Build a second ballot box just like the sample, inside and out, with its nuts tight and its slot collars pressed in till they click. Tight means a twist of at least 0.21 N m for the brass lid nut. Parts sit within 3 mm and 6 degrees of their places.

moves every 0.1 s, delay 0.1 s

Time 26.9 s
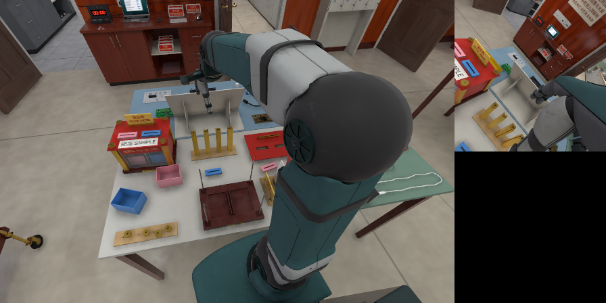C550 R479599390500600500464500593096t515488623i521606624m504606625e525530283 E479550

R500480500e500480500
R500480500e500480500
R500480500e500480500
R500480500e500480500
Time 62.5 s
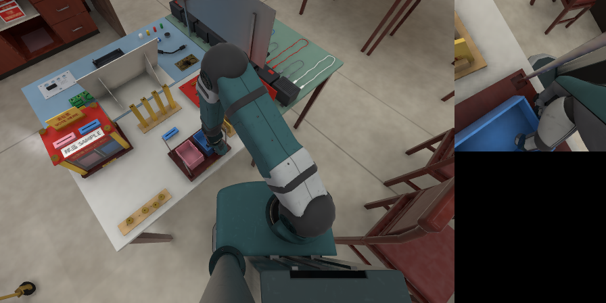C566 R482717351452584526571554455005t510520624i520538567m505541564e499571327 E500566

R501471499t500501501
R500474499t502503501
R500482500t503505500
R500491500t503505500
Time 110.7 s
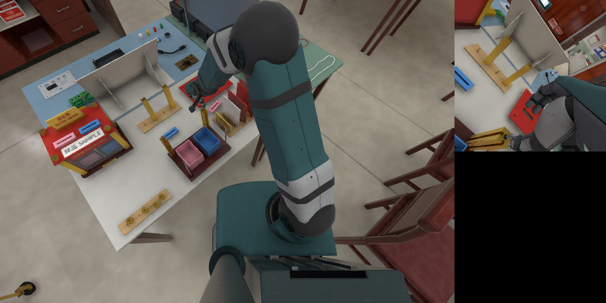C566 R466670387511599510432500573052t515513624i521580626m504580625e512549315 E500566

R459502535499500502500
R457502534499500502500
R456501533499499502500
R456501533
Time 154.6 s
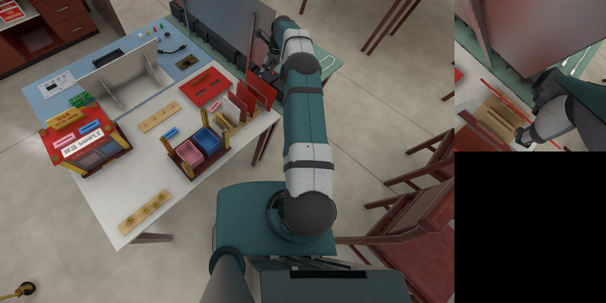C566 R542682431455580460560560553000t515527625i520539567m505540564e546597349 E500566

Rt500498500
hold
R500500500t499496500
R500506500
R499513500t499497500
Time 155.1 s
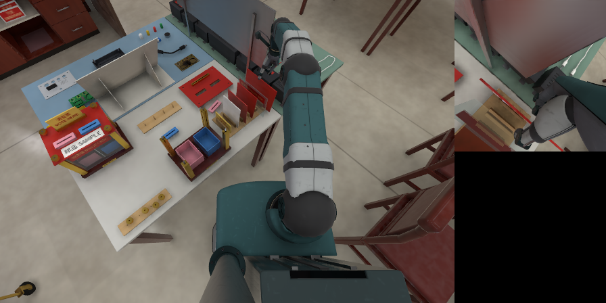C566 R542682432455580460560560554001t515523625i520539567m505540564e546598349 E500566

R498519501t500499500
R498522501t501502500
R498522499t501503500
R497519498t501503500
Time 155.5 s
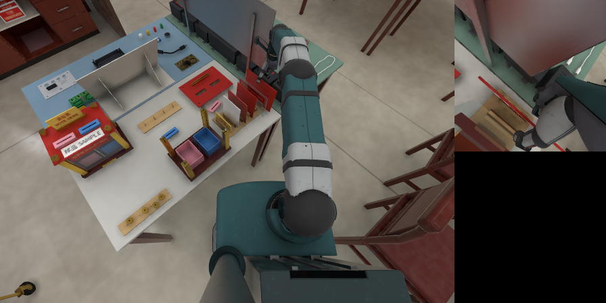C566 R541690432455580460559560553002t514522625i520539567m505540564e546603350 E500566

R497516497t500503500
R498513498
R499507499
hold
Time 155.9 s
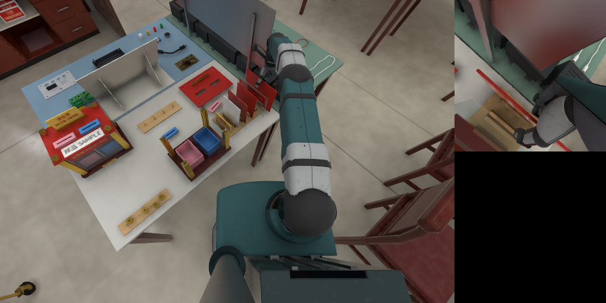C566 R540697431455580460560560553000t515526625i520539567m505540564e546607350 E500566

hold
hold
R500500500t501486500
Rt500496500
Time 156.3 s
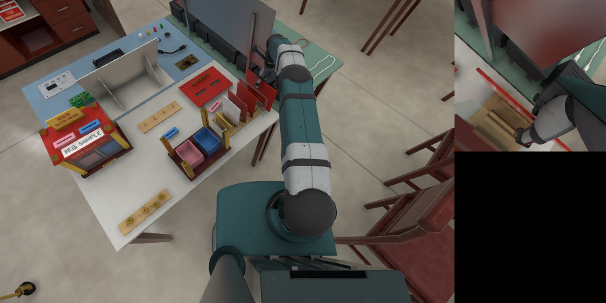C566 R540698431455580460560560553001t515523625i520539567m505540564e546607350 E500566

Rt501518498
Rt500523498
R500500500499500500500t502523496
Rt503522494
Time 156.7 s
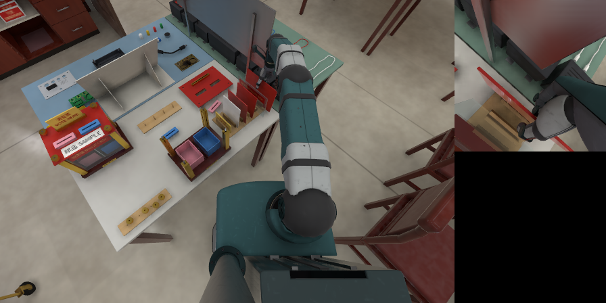C566 R540697431455580460560560553000t516538624i520539567m505541564e546607350 E500566

Rt502522493m501499499
Rt502522492m501497499
R500501499500501500500t503521492
Rt502516494i499498499m500497499
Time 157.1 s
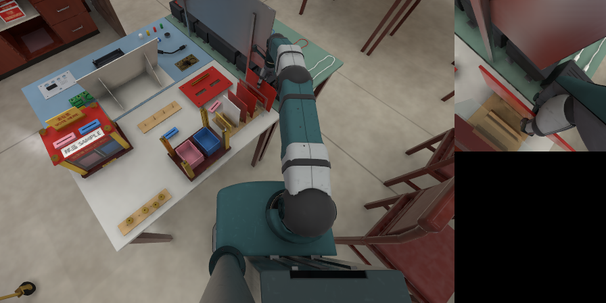C566 R540697431455580460560560554000t514544622i520540567m506542564e545607351 E500566

Rt501516495i499496499
hold
R499500500
R499493499t501518494
R499483499t499513496m500498500
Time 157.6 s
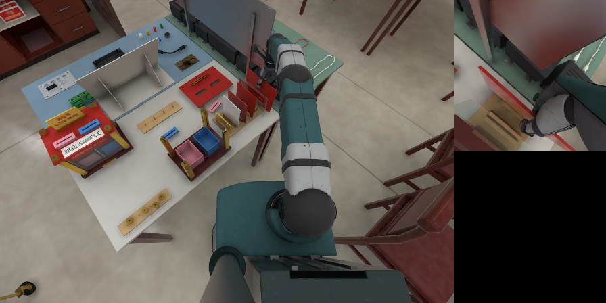C566 R540697431455580460560560553000t514542623i520539567m506542564e545606350 E500566

R500473499t497513495m500498499
R500466499t497514495
R500458500
R500451500t499515495i500499499
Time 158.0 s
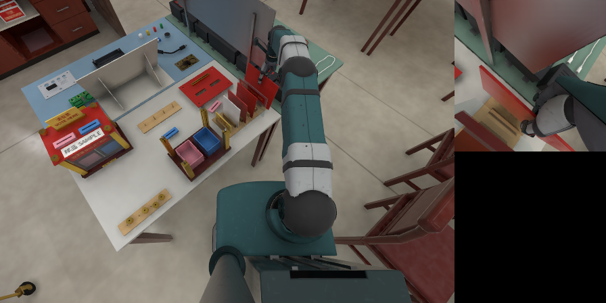C566 R540685431455580460560560553000t511542623i520538567m506542564e545595349 E500566

R501447499
R501445500
R500444500
R498445499
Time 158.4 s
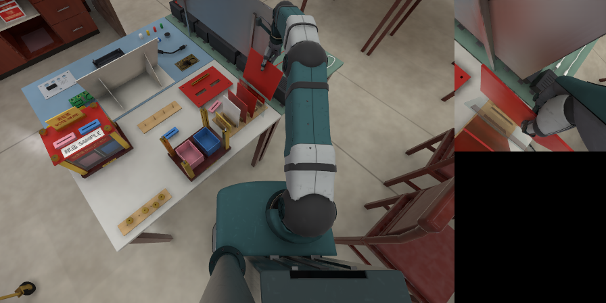C566 R540662431455580461560560553000t512542623i520539567m506542564e545583346 E500566

R491449493
R483456485
R471472476500498500500
R462488469500497500500
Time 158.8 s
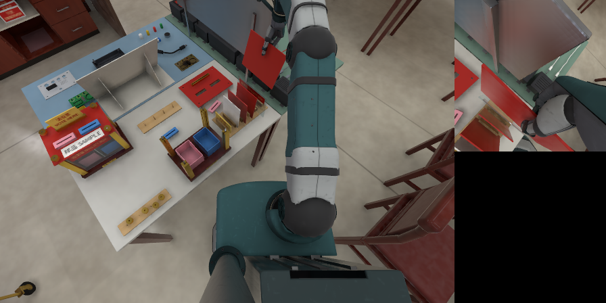C566 R534641426455580461560560553000t511542623i520539567m506542564e542568339 E500566

R455496469500492500500
R453498472500486500500
R451499475501480500500
R450499477502475500500
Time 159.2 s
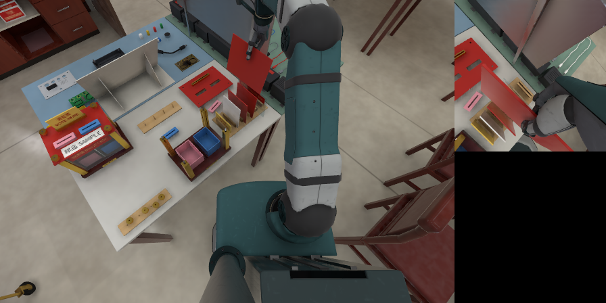C566 R515640413462580454550559563000t511542623i520539567m506542564e533557330 E500566

R450499476502473500500
R450499475502472500500
R451499473502471500500
R452499471502471500500
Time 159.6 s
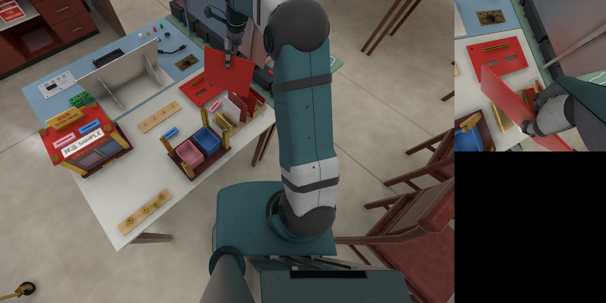C566 R494640402483582445520557580000t511542623i520539567m506542564e523553324 E500566

R453499468502471500500
R454499466503470500500
R455499464503469500500
R456499462503469500500
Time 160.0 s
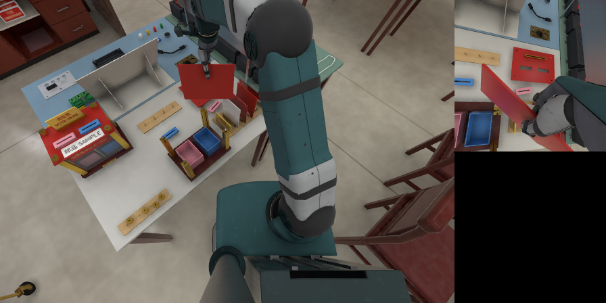C566 R474640387509584447482554583000t511542623i520539567m506542564e515549317 E500566

R458499460503469500500
R460500459503469500500
R466504462503471499500
R473509468502476500500
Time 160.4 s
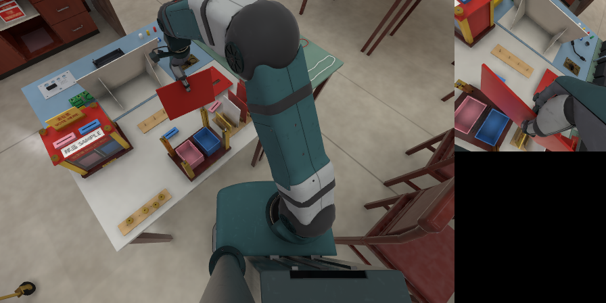C566 R458640371532587461446550568000t511542623i520539567m506542564e509546308 E500566

R484513482501487500500
R494515494500496500500
R499510499
hold
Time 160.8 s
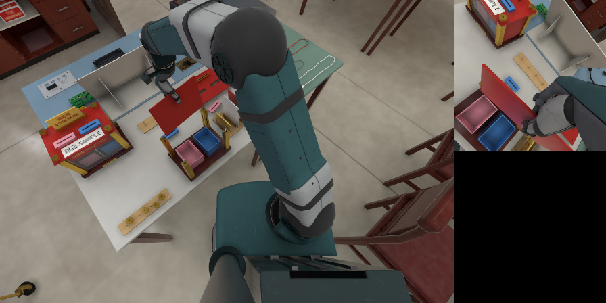C566 R452646364538587468435550558000t511542623i520539567m506542564e506547307 E500566

hold
hold
R500501500503502503500
R499503499505504505500
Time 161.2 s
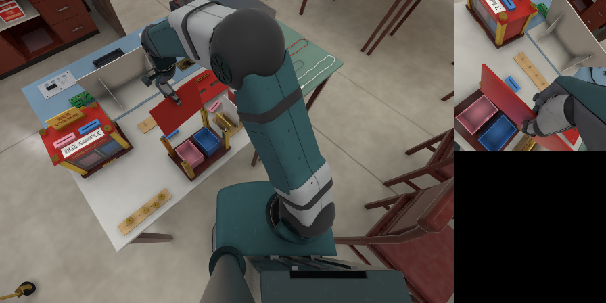C566 R452646364538587469435549559000t511542623i520539567m506542564e506546307 E500566

R499507498505505505500
R499511499504504505500
R499512500
R500510500
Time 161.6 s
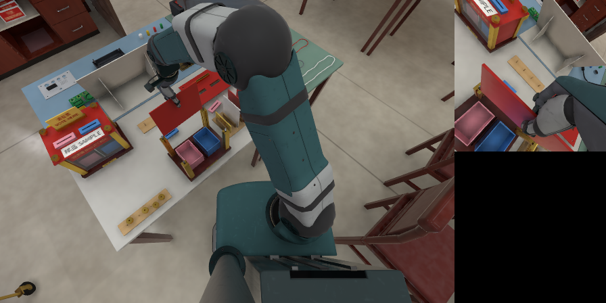C566 R451650364529592472436540565000t511542623i520539567m506542564e507545305 E500566

R500506499
hold
hold
hold
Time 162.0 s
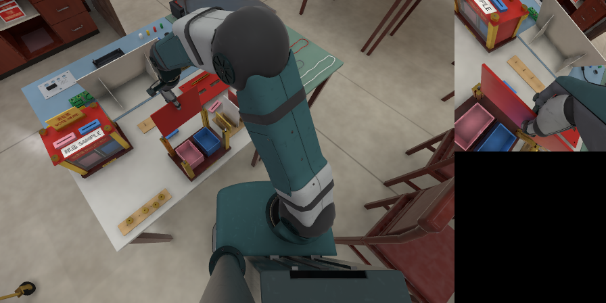C566 R451653364529592473436540566000t511542623i520539567m506542564e507545306 E500566

R501501501
R501503501
R501504500
R500504499
R499504499
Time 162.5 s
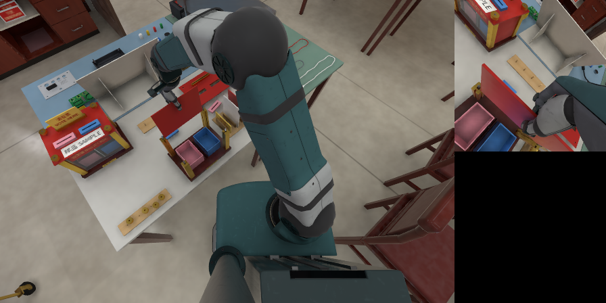C566 R451654364529592473436540565000t511542623i520539567m506542564e506546306 E500566

R500504500
R500503501
hold
R500500500
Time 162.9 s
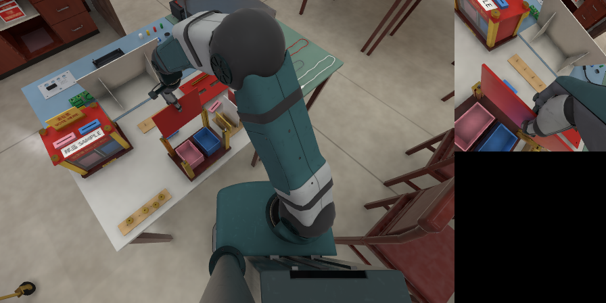C566 R451656364529592473436540565000t511542623i520539567m506542564e506547307 E500566

hold
hold
R501503499
R501508499
R500512500
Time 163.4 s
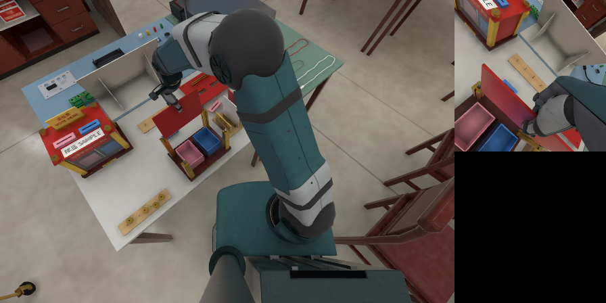C566 R451658364529592473436540565000t511542623i520539567m506542564e505547308 E500566

R500514500
R500519500
R501525500
R501532501
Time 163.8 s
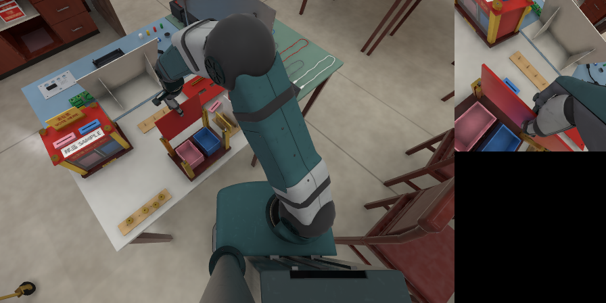C566 R451666364529592472436540565000t511542623i520539567m506542564e502551311 E500566

R500536501
R500538500
R501539500
R501535501
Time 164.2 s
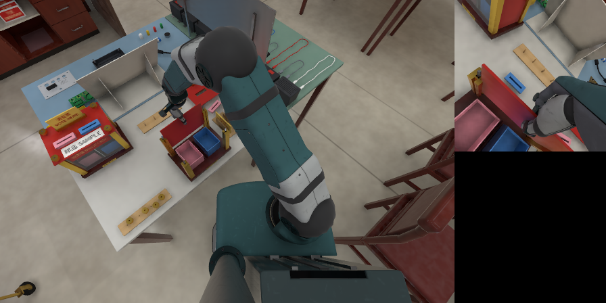C566 R451683364529591472436540565000t511542623i520539567m506542564e498560316 E500566

R500530501
R501522500
R501513499
R500505500
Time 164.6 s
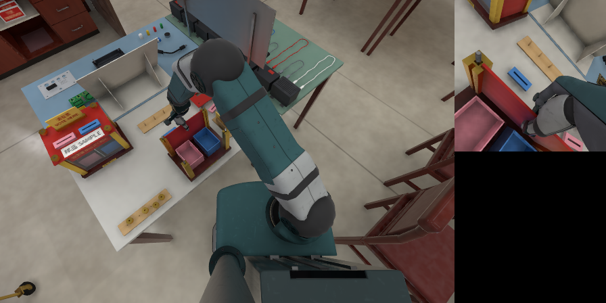C566 R452693364529592472436540565000t511542623i520539567m506542564e495566320 E500566

R500501500
hold
hold
Rt500488503i501500499
Rt505481503i501499499m499496499
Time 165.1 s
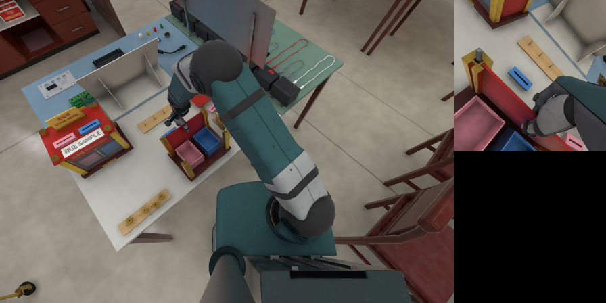C566 R451694364529592473436540566000t511542623i520539567m506542564e494566320 E500566

Rt509484502m499495499
Rt510489500m499496499
R502501500t499487499m500498499
Rt493491499i500501500m501501499
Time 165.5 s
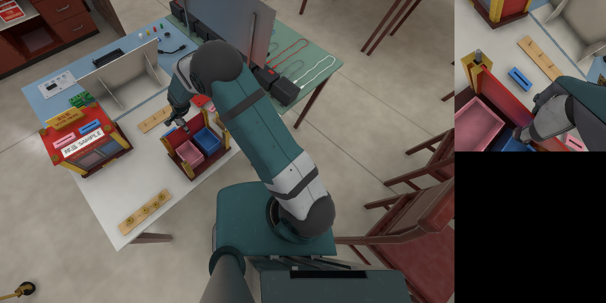C566 R451694364529592473436540565000t520523626i521538566m505537564e495566320 E500566

R502500499t492495500m501504500
Rm501505501
Rm501506502
Rt499501500m500504502
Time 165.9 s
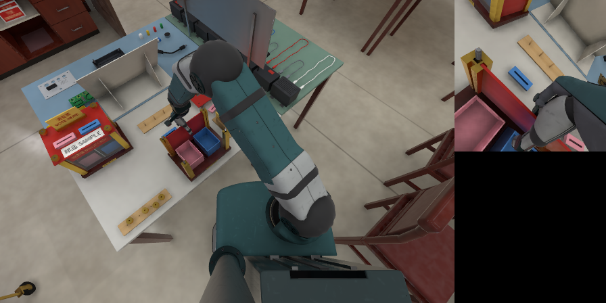C566 R451694364529592473436540565010t512515626i521539566m506542564e494566320 E500566

Rt501504500m500499501
Rt502504500m499496500
R500499500t502504500m499496499
R498493502t502504500
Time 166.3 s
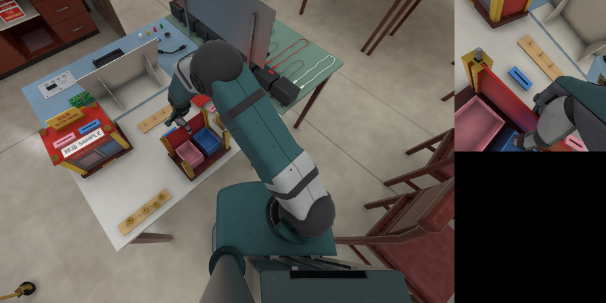C566 R451694364529592473436540566006t513519626i521539566m506541565e495566320 E500566

R497484503t502504499m500499499
R498472502
R501462501t501503499
R503455502500502500500t500503499
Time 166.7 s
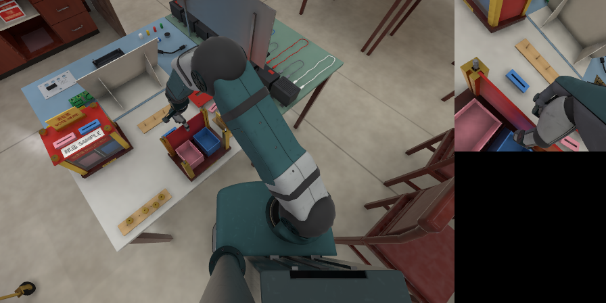C566 R451685365529592473436540566001t515524625i521539566m505540564e498560316 E500566

R507454506498506500500
R519469519496517500500
R532487531494527500500
R538498536493532500500
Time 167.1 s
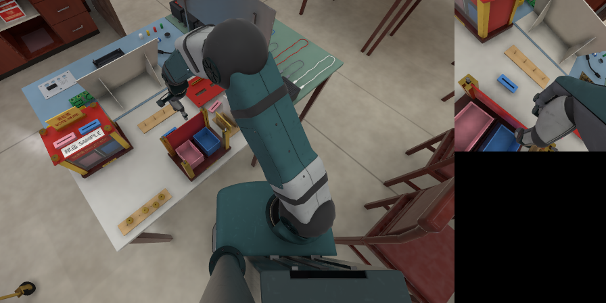C566 R456669371523591465449542575000t515526624i521539566m505540564e505554317 E500566

R541501536494533501500t501501499
R543500534495533501500
R545500532494532500500
R547501531494532500500t500501499
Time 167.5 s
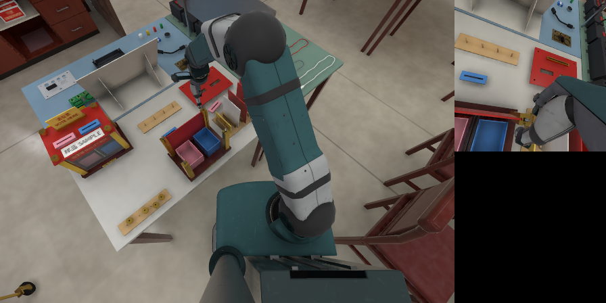C566 R473669385500587450489549586000t515527623i521539566m505540564e514557324 E500566

R548501530495532500500
R549500527495532500500
R550500525495532500500
R551501524496531500500
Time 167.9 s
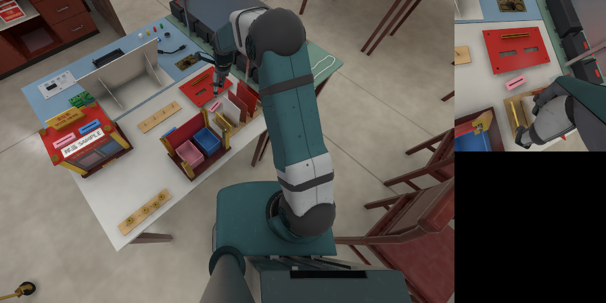C566 R493669397475582449531556577000t515528623i521539566m505540564e524560331 E500566

R550501524496528500500
R549501526497522500500
R547500528498515500500
R544501531499508500500
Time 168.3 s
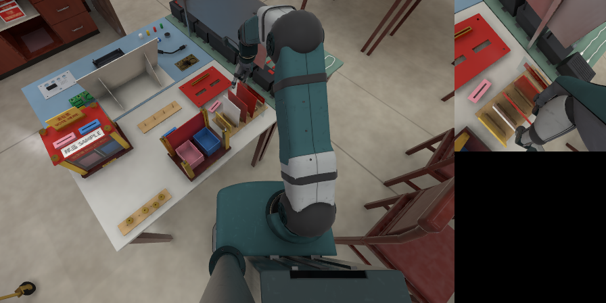C566 R514669409457580458557560556000t515528622i521539566m505540564e534566337 E500566

R539504532
R528518523
R515532512500500500500
R505530505
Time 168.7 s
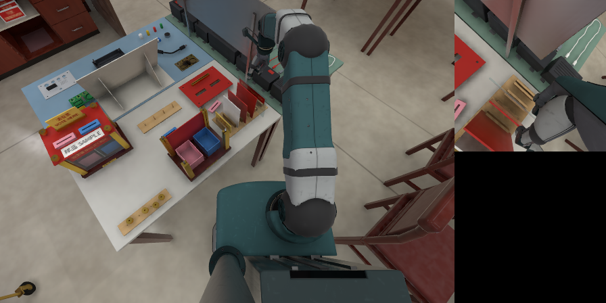C566 R529674420455580459560560553000t515528622i521539566m505540564e540579344 E500566

R501521501
R500510499
R500503499
hold
